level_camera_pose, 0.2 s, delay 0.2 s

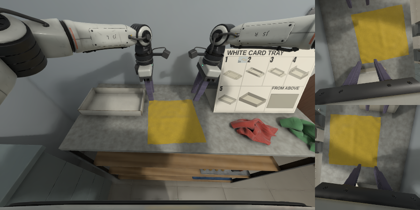R 189 373 398, -11 99 -5, 3 5 100, 50. L -30 374 403, 10 99 -4, -2 -4 -100, 50. Base. Head 0 49. Camera 1352, 0 75 66, 100 0 0
R547593349489599495503505600050 L492593351510599496498496400050 B500500500 E500500

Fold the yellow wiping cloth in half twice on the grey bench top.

R547600336490599497500503600054 L493600336510600497501497400054 E501500
